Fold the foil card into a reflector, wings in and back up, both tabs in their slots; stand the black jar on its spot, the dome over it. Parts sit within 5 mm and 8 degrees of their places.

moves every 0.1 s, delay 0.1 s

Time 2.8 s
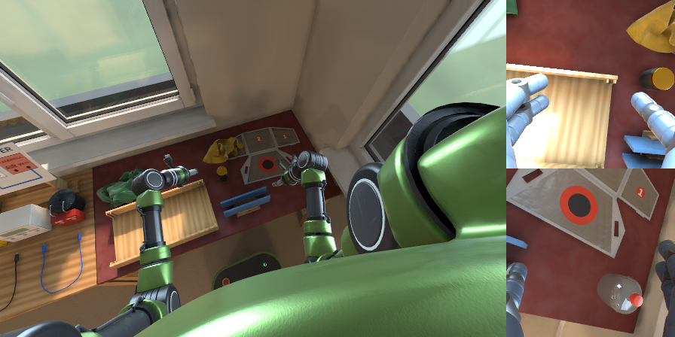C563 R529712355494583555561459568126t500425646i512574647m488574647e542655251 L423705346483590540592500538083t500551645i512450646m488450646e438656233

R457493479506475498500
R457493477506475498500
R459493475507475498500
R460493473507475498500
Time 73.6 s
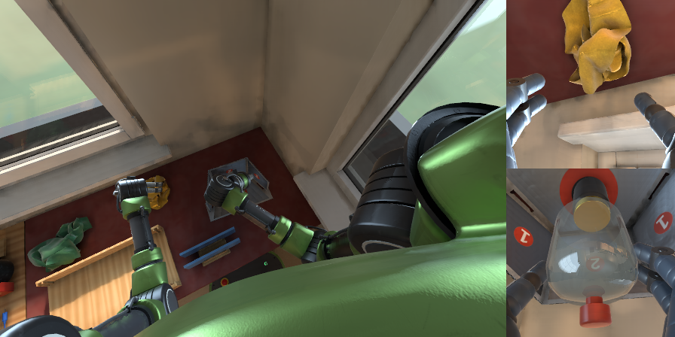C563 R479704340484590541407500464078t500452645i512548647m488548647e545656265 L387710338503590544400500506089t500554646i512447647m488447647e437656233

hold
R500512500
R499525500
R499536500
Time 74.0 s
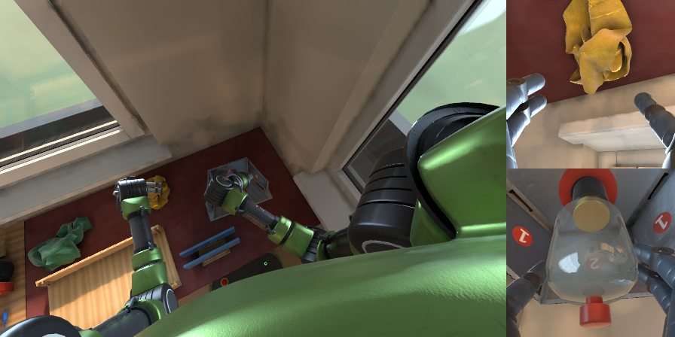C563 R478704340483589541407500463078t500452645i512548647m488548647e544656265 L386710338503590544400500506089t500554646i512447647m488447647e437656233

R500540500
R500541499
R500540499
R500533499
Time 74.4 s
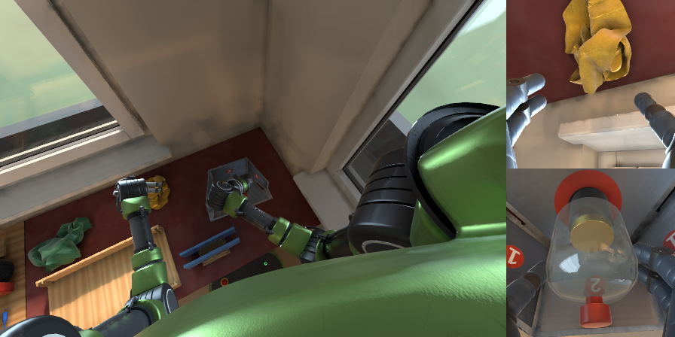C563 R478716340483589541407500464078t500452645i512548647m488548647e544656266 L387710338503590544400500506089t500554646i512447647m488447647e437656233

R501524499
R501515499
R501508499
R501504499
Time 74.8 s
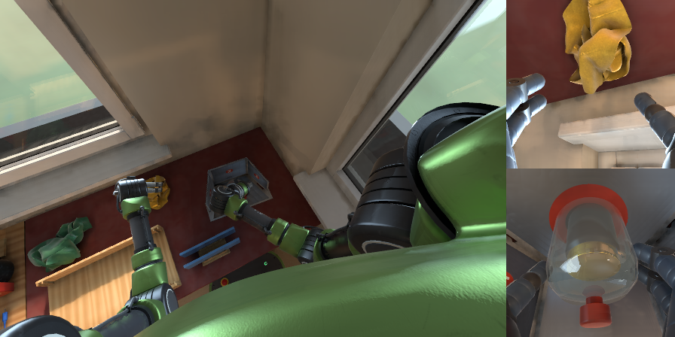C563 R478725340483589542407500464078t500452645i512548647m488548647e542656267 L387710338503590544400500506089t500554646i512447647m488447647e437656233

hold
hold
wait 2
Lt500504500i500497500m500497500
Lt500511501i500490501m500490501
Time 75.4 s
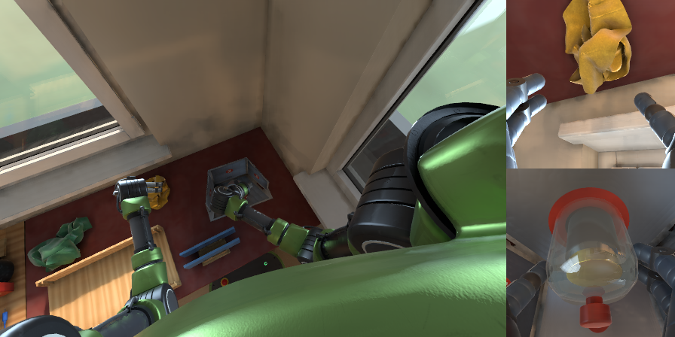C563 R478726340483589541407499464078t500452645i512548647m488548647e542656267 L387710338503590544400500506089t500554646i512447647m488447647e437656233

Lt500514501i500486501m500485501
Lt500517499i500486500m500486500
Li500489499m500489499
Lt500506499i500493499
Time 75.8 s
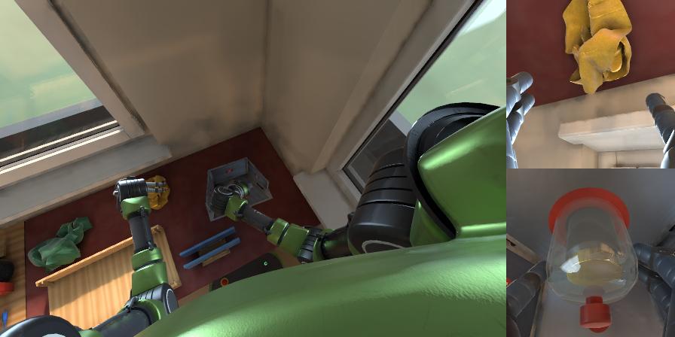C563 R478726340483589541407499464078t500452645i512548647m488548647e542656267 L387710338503590544400500506119t500569646i512433648m488432648e437656233

hold
Lm500499500
Lt500495500i500505500m500504500
R501497498 Lt500488500i500512500m500512500
R501496497 L500502500t500488500i500512500
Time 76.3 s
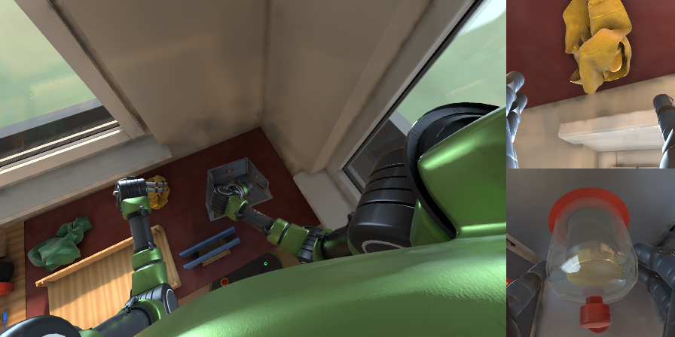C563 R478726340483589541407500464078t500452645i512548647m488548647e542656267 L387710338503590544400500506125t500572646i512429647m488429647e437656233

R501498496 L499515504t500490500i500510500m500510500
R501501496 L497530508t500491501i500506501m500506501
R501503497 L496541510t500498500i500502500m500502500
Rt500511500i500491500m500491500 L496544510t500492501i500506501m500506501
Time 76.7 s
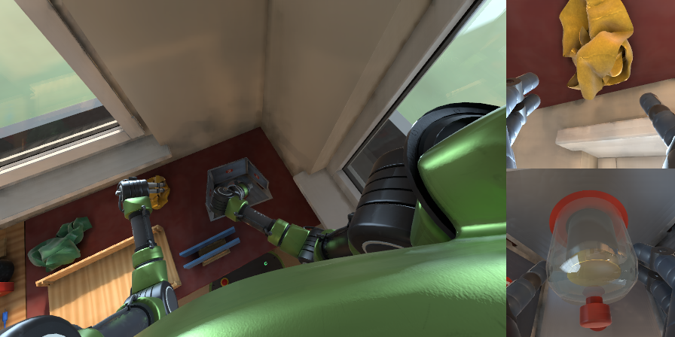C563 R478726340483589541407500464078t500452645i512548647m488548647e543656267 L386715339503590544400500506100t500558646i512441647m488441647e436655234

R500501500t500504500i500497500m500497500 L497542507t500480500i500516501m500516501
R500497500t500499500i500501500m500501500 L498538505t500498500i500501500m500501500
R501479499t500498500i500502500m500502500 L500536502t500509499i500495499m500495499
R502459499t500497500i500503500m500503500 L500533502t500499499i500500499m500499499
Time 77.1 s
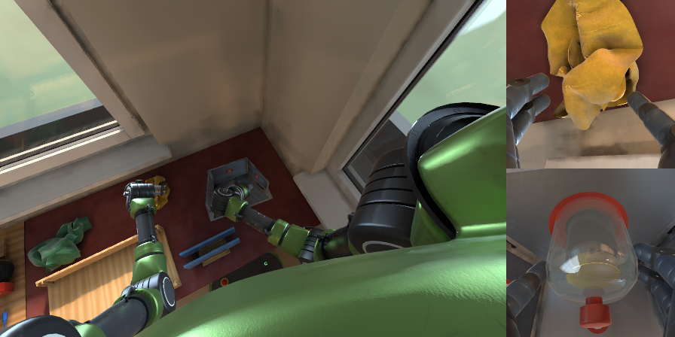C563 R478726339483589541407499463081t500451645i512549646m488549647e543656266 L385729342503590544400500506084t500549647i512449648m488449648e434655239

R505442499t500496500i500504500m500504500 L501524501t500498499i500501499m500501499
R512437499t500488500i500511500m500511500 Lt500497499i500503499
R527444499t500490500i500509500m500509500 Lt500496499i500504499m500503499
R543456499 Lt500495500i500504500m500504500
